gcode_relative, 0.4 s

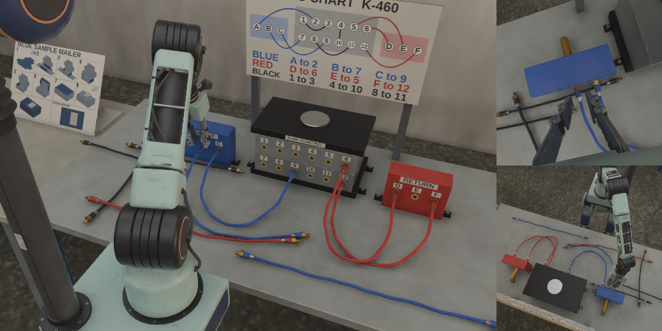R 641 233 962, 26 -1 -97, -2 -100 0, 31. Base. Camera -428 -351 1782, 74 29 -61, 37 -93 0

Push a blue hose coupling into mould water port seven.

G91 G1 X-33.8 Y-75.6 Z32.7 A-0.3 B0.0 C-10.3 S31.0
